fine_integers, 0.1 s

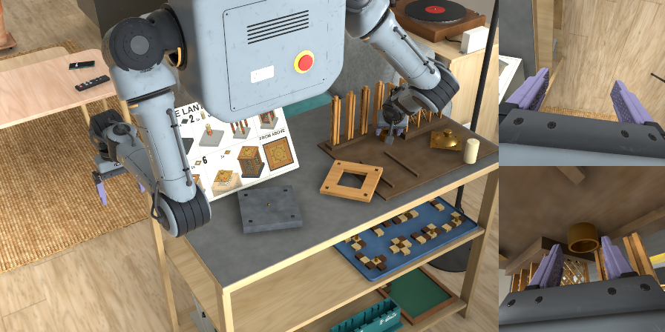R 291 -646 868, 48 -32 -82, 56 83 0, 58. L 275 280 1009, 0 0 -100, 0 100 0, 94. Base. Camera -991 533 1966, 72 -36 -59, -48 -87 -5
29087,-64561,86770,7493,24319,-2322,5799,27470,27958,100911,1,31415,2,9400,0,0,0

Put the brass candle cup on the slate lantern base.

29395,-64751,86264,7494,24321,-2338,5799,27477,27955,100891,0,31415,0,9400,6,0,4
